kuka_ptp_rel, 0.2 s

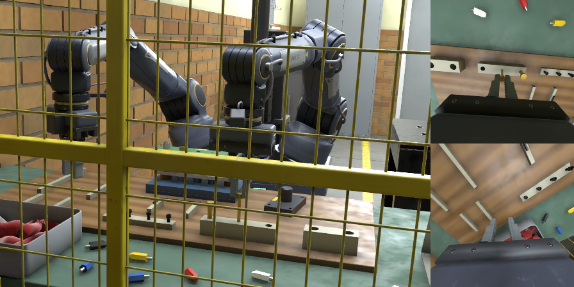R joints 5 55 20 44 -36 86 -140, 646 -230 105, 0 0 -100, 49 87 0, 26. L joints -12 60 6 42 -24 84 19, 644 104 101, 0 0 -100, 1 -100 0, 10. Torso joints 480. Base. Camera 1566 296 376, -95 -25 -20, -26 96 4

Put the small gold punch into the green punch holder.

L: PTP_REL {A1 -1.57, A2 -2.14, A3 0.01, A4 -1.36, A5 0.38, A6 3.75, A7 0.18}
L: GRIP(0.0)
